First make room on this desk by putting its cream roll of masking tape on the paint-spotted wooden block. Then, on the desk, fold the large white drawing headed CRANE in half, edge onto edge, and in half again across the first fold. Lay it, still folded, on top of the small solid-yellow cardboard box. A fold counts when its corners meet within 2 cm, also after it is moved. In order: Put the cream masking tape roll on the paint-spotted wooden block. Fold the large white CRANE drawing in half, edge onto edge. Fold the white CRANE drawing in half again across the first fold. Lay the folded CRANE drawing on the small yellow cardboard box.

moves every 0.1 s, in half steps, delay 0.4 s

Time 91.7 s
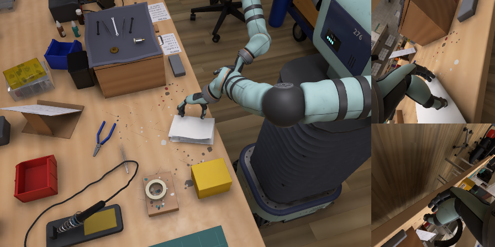C556 R529705448406531510503537407015t512526605i518554605m503553606e561640525 L505704402494599485598503480051t512490605i518425605m503428605e551619346

Lt500498500i500506500m500505500
Lt501500500i500501500m500501500
Lt501494498i500503499m500504499
Lt500499500i500502500m500502500
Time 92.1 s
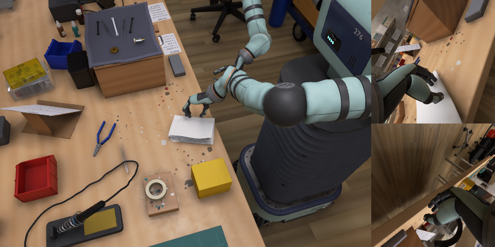C556 R529705448406531510503537407015t512526605i518554605m503553606e561640524 L507703402492599487599506487025t512478605i518440606m503442605e551619345

L500500498504494497500t500496499i500504499m500502499
L491508497509480496500t500493498i500506498m500502499
L489514498509476496500t500501500i500499500m500499500
L496518499506488497500i500498501m500499501
L502518498
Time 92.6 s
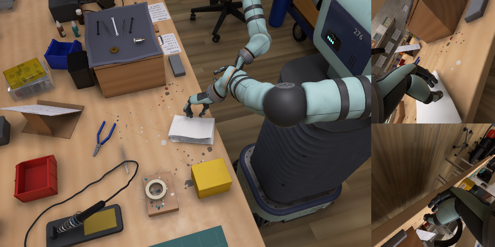C556 R529705448406531510503537407015t512526605i518554605m503553606e561640524 L507703402493599488599506488018t513476604i518444605m503445605e551619345

L502516498t500503501
L504514499
L502514500
L502514500t500502501
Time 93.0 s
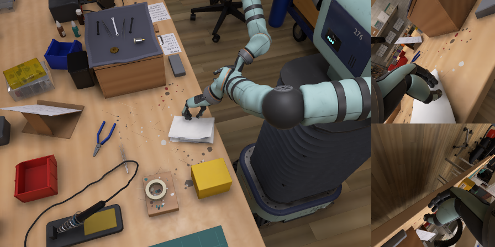C556 R529705448406531510503537407015t512526605i518554605m503553606e561640524 L505707402497600492600503500018t513475604i518445605m503444605e552623346

hold
L502516498t501503501i500498500
hold
Lt502504501
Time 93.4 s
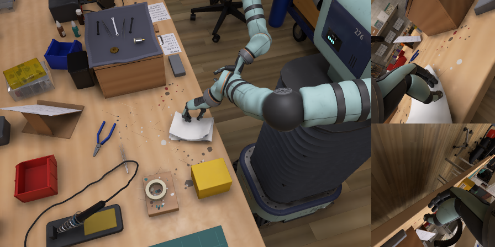C556 R529705448405531510503537407015t512526605i518554605m503553606e561640524 L506709402497600492600503500018t512475604i517445605m503444605e552625346

Li501498501
hold
L504506497t502511502i501491501m500494500
L504486497t502519501i501484500m501486499
L502466500t502528500i501476499m501479499e495472497
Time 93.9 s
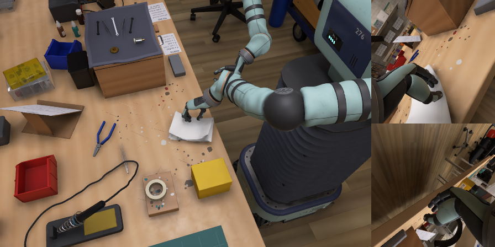C556 R529705448406531510503537407015t512526605i518554605m503553606e561640524 L506709402497600492600503500018t512476604i517445605m503444605e552625346

L502454500t502531497i500472497m500478499e495464497
L510458498496506501500t500518498i499482499m500483500
L518468499491516497500t499512498i499490500m499485500
L522482498489520496500t498504500
L520492498i500498500
